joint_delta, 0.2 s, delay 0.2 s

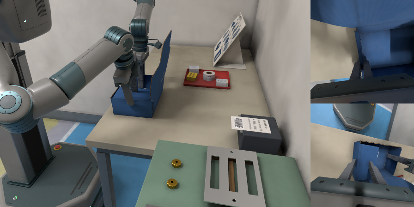R joints 44 33 -48 112 -111 93 -120, 541 -100 862, 0 38 -92, 0 92 38, 53. L joints 81 31 -107 111 -106 73 -96, 517 115 806, 0 0 -100, 1 -100 0, 9. Torso joints 726. Base. Camera 806 -909 1313, -19 85 -50, 98 21 -1

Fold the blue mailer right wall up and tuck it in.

R521480469495470538525497 L499499499499499499499495 B500500500
